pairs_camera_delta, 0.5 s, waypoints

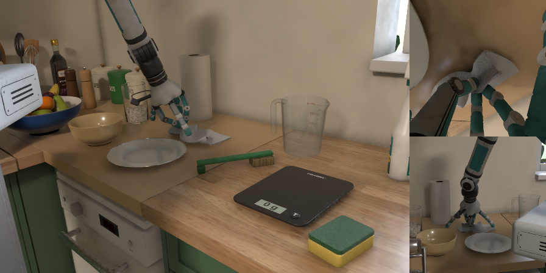R -78 -46 1184, 38 78 50, 73 -58 35, 6, tips 0 -10 148, 112 -36 129, 8 8 148, -8 8 148, -111 -36 130. Camera 390, -5 -94 -32

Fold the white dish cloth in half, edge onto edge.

position x=+16 y=-4 z=+15 rotation rx=-5.5 ry=-5.8 rz=+6.6 grip=-6 thumb thumb_x=+0 thumb_y=+4 thumb_z=-2 index index_x=+0 index_y=+1 index_z=+0 middle middle_x=-6 middle_y=-5 middle_z=-4 ring ring_x=+5 ring_y=-4 ring_z=-4 little little_x=+0 little_y=+0 little_z=+0
